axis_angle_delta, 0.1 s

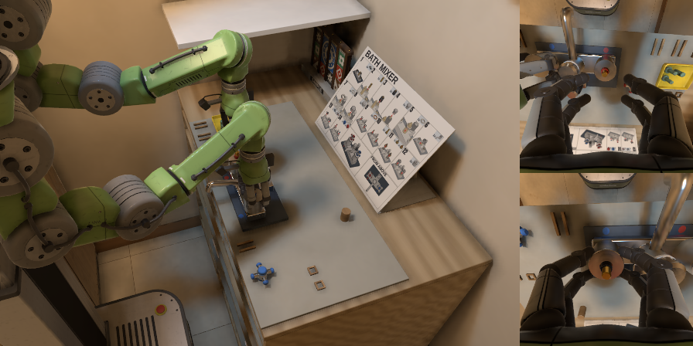R 485 -22 90, 0 0 -100, 0 100 0, 31, tips 19 -24 146, 18 24 146, -18 24 146, -18 -25 145. L 491 132 175, 1 0 -100, -3 100 0, 48, tips 18 32 147, 18 -33 146, -18 -33 147, -18 32 147. Base. Camera 280 -682 896, 22 66 -72, 95 -32 0

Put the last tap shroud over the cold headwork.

right position: 0.0 0.0 0.0; gripper: 1.6; thumb: -0.1 1.3 -0.4; index: 0.2 -2.0 -0.7; middle: 0.2 -2.0 -0.7; ring: 0.2 2.1 -0.7
left position: 1.7 1.9 2.4; rotation: 0.02 0.06 1.00 9.0; gripper: 4.0; thumb: 0.0 -0.5 0.0; index: 0.0 0.5 0.0; middle: 0.0 0.5 0.0; ring: 0.0 -0.5 0.0
base: 0.0 0.0 0.0
